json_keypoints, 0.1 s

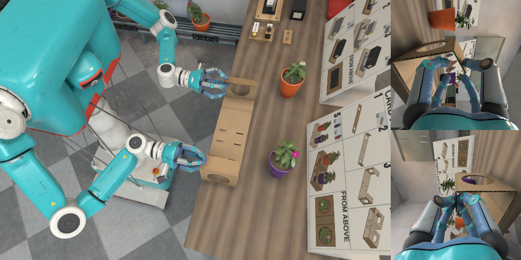R 527 -176 101, 100 -1 0, 0 70 -72, 0, tips 0 -6 122, 8 0 122, 0 8 123, -7 0 122. L 530 117 104, 100 -1 0, 1 70 71, 37, tips 0 26 122, 24 0 123, 0 -24 123, -24 0 123. Base. Camera 647 -459 883, -19 43 -88, 96 26 -8
{"right": {"points": [406.5, -174.9, 101.6, 526.5, -182.8, 108.5, 526.5, -168.9, 94.1], "thumb": [0.0, -5.8, 122.5], "index": [7.7, 0.0, 121.7], "middle": [0.0, 7.6, 122.8], "ring": [-6.6, 0.0, 122.4]}, "left": {"points": [409.7, 117.2, 104.1, 529.9, 136.5, 123.7, 529.5, 96.6, 83.5], "thumb": [0.0, 25.6, 122.4], "index": [24.4, 0.0, 123.3], "middle": [0.0, -24.4, 123.2], "ring": [-24.3, 0.0, 123.2]}, "base": [0.0, 0.0, 0.000]}

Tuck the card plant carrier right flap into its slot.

{"right": {"points": [406.7, -174.9, 101.2, 526.6, -182.9, 108.3, 526.7, -169.0, 93.9], "thumb": [-3.0, 24.2, 96.5], "index": [-27.8, -2.0, 83.8], "middle": [-5.0, -30.4, 85.8], "ring": [33.4, -2.0, 76.4]}, "left": {"points": [403.4, 118.6, 108.1, 523.5, 138.5, 128.4, 523.2, 97.6, 87.1], "thumb": [0.0, 25.6, 123.0], "index": [25.1, 0.0, 123.3], "middle": [0.0, -25.1, 123.2], "ring": [-25.0, 0.0, 123.3]}}
